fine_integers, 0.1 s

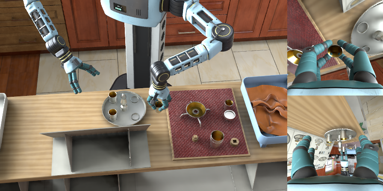R 454 -78 111, 16 69 -71, -97 22 0, 112, tips 19 -66 131, 19 66 131, -19 66 131, -19 -66 131. L 451 278 99, 1 1 -100, -2 -100 -1, 11, tips 19 13 130, 19 -14 130, -19 -14 130, -19 15 130. Base. Camera 1494 602 1525, -58 -22 -78, -36 93 0
45374,-7844,11070,-15296,19154,6305,11170,1858,-6593,13112,1857,6575,13119,-1857,6576,13119,-1857,-6580,13117,45142,27814,9886,-31322,254,-79,1073,1909,1271,13025,1857,-1421,13026,-1857,-1444,13020,-1857,1451,13006,0,0,0

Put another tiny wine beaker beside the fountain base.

45374,-7847,11069,-15292,19155,6299,11170,1858,-6583,13117,1857,6567,13123,-1857,6567,13123,-1857,-6567,13123,41788,22271,9629,-31388,-567,24,41,1775,638,12801,1957,-341,12627,-1757,-341,12619,-1757,448,12606,-7,5,0
